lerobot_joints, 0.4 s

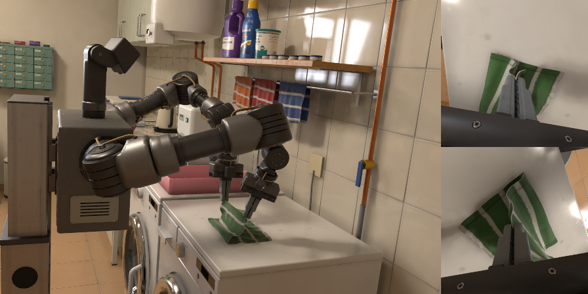R joints 111 15 -110 89 -67 37 99, 515 -80 935, -24 21 -95, -89 33 30, 3. L joints 118 14 -115 104 -59 24 93, 499 85 934, -3 -11 -99, 100 2 -3, 3. Torso joints 638. Base. Camera -50 -1242 1375, 36 92 -18, 93 -35 8
{"right_j1.pos": 110.8, "right_j2.pos": 14.9, "right_j3.pos": -109.8, "right_j4.pos": 89.0, "right_j5.pos": -66.7, "right_j6.pos": 36.8, "right_j7.pos": 99.1, "right_grip.pos": 3, "left_j1.pos": 118.3, "left_j2.pos": 14.2, "left_j3.pos": -115.5, "left_j4.pos": 104.2, "left_j5.pos": -59.3, "left_j6.pos": 23.8, "left_j7.pos": 92.5, "left_grip.pos": 3, "t1.pos": 637.7, "forward.pos": 0.0, "left.pos": 0.0, "turn_left.pos": 0.0}

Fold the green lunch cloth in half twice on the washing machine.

{"right_j1.pos": 107.4, "right_j2.pos": 13.8, "right_j3.pos": -111.2, "right_j4.pos": 81.5, "right_j5.pos": -66.8, "right_j6.pos": 37.8, "right_j7.pos": 101.2, "right_grip.pos": 0, "left_j1.pos": 115.4, "left_j2.pos": 11.6, "left_j3.pos": -118.9, "left_j4.pos": 96.4, "left_j5.pos": -57.7, "left_j6.pos": 26.9, "left_j7.pos": 87.6, "left_grip.pos": 5, "t1.pos": 637.2, "forward.pos": 0.0, "left.pos": 0.0, "turn_left.pos": 0.0}
